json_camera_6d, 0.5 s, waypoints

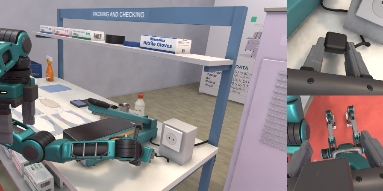R -314 82 525, -10 96 27, 3 28 -96, 94. L 12 225 818, 32 30 90, 90 21 -39, 39. Camera 482, 10 -96 -27
{"right": {"position": [-0.314, 0.082, 0.525], "rotation": [0.995, 0.089, 0.056, 0.029, 0.279, -0.960], "gripper": 0.094}, "left": {"position": [0.012, 0.225, 0.818], "rotation": [0.306, -0.930, 0.203, 0.897, 0.210, -0.388], "gripper": 0.039}}

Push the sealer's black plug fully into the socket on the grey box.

{"right": {"position": [-0.314, 0.083, 0.524], "rotation": [0.995, 0.088, 0.056, 0.029, 0.279, -0.960], "gripper": 0.094}, "left": {"position": [-0.021, 0.246, 0.728], "rotation": [0.298, -0.932, 0.206, 0.905, 0.207, -0.373], "gripper": 0.032}}
